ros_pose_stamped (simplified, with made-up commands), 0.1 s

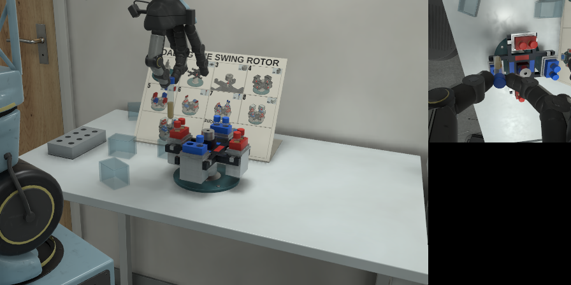R 509 106 271, 5 2 -100, 98 19 5, 13, tips 0 -19 176, 30 98 175, 0 17 177, -30 98 176. Base. Camera -213 -663 514, 70 61 -36, 67 -74 3
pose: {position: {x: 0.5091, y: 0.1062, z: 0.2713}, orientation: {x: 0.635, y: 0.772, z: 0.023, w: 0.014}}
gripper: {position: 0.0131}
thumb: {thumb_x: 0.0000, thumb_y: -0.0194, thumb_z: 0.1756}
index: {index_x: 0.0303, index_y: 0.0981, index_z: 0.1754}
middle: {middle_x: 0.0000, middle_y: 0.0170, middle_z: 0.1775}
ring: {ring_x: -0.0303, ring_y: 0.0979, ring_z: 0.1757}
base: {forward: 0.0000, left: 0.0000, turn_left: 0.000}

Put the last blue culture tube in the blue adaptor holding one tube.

pose: {position: {x: 0.5149, y: 0.0771, z: 0.2692}, orientation: {x: 0.642, y: 0.766, z: 0.019, w: 0.017}}
gripper: {position: 0.0005}
thumb: {thumb_x: 0.0000, thumb_y: -0.0132, thumb_z: 0.1737}
index: {index_x: 0.0303, index_y: 0.0980, index_z: 0.1755}
middle: {middle_x: 0.0000, middle_y: 0.0073, middle_z: 0.1745}
ring: {ring_x: -0.0303, ring_y: 0.0978, ring_z: 0.1757}
